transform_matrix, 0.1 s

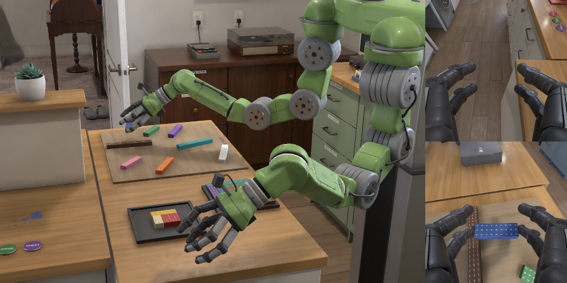R 648 -553 984, 81 -14 -57, -17 -99 1, 63, tips 18 -40 147, 18 40 147, -18 41 147, -18 -41 146. L 632 397 1038, 82 0 -58, 0 -100 0, 58, tips 18 37 147, 18 -37 147, -18 -37 147, -18 38 147. Base. Camera 856 1367 1641, -25 -90 -36, -96 27 0
right matrix: 0.565 -0.169 0.807 0.648 -0.088 -0.986 -0.145 -0.553 0.820 0.011 -0.572 0.984; gripper: 0.063; thumb: 0.018 -0.040 0.147; index: 0.018 0.040 0.147; middle: -0.018 0.041 0.147; ring: -0.018 -0.041 0.146
left matrix: 0.575 0.003 0.818 0.632 -0.001 -1.000 0.004 0.397 0.818 -0.003 -0.575 1.038; gripper: 0.058; thumb: 0.018 0.037 0.147; index: 0.018 -0.037 0.147; middle: -0.018 -0.037 0.147; ring: -0.018 0.038 0.147
base: 0.000 0.000 0.000

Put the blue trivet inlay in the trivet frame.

right matrix: 0.564 -0.143 0.813 0.660 -0.079 -0.990 -0.120 -0.486 0.822 0.004 -0.569 0.985; gripper: 0.064; middle: -0.018 0.036 0.147; ring: -0.018 -0.036 0.146
left matrix: 0.575 0.002 0.818 0.632 0.000 -1.000 0.003 0.398 0.818 -0.002 -0.575 1.037; middle: -0.018 -0.036 0.146
